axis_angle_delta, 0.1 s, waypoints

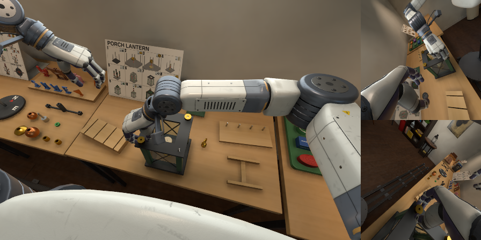R 332 204 984, 1 -1 -100, -22 97 -1, 17, tips 14 30 124, 23 64 125, 6 62 125, -10 40 61, -20 39 55. L 425 394 1107, 0 0 -100, -25 97 0, 44, tips 15 -17 124, 24 -77 125, 6 -76 125, -10 -40 66, -21 -39 59. Base. Head 14 55. Camera 120 18 1454, 56 14 -82, 24 -97 0

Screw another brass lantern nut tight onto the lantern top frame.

right position: -0.2 0.0 0.0; rotation: 0.01 0.00 -1.00 43.2; gripper: 0.3; thumb: 0.3 0.6 -0.1; index: 0.0 -0.3 -0.1; middle: 0.0 -0.3 -0.1; ring: 0.0 0.1 -0.4; little: 0.0 0.1 -0.3
left position: 0.0 -0.1 0.0; rotation: 0.21 0.06 -0.97 0.6; gripper: 4.4; thumb: 0.0 0.0 0.0; index: 0.0 0.0 0.0; middle: 0.0 0.0 0.0; ring: 0.0 0.0 0.0; little: 0.0 0.0 0.0
base: 0.0 0.0 0.1
head: 0.7 -0.2
